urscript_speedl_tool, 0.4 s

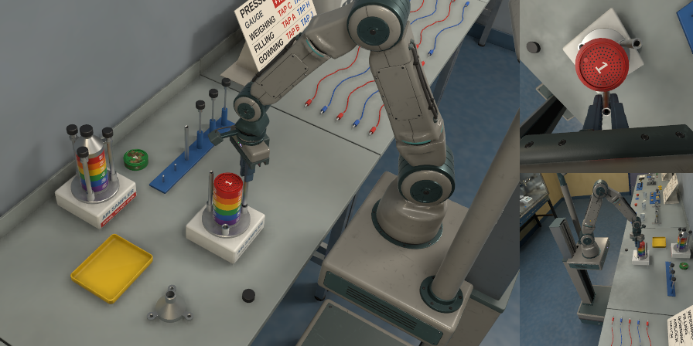R 53 1046 1029, 0 100 0, -48 0 88, 11. Base. Camera 1249, 6 71 70, 100 -8 0

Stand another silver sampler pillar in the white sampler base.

speedl(in_tool([0.000, -0.004, 0.007, 0.00, 0.00, 0.00]), a=5)
rq_move(254)
set_base([0.000, 0.000, 0.000])
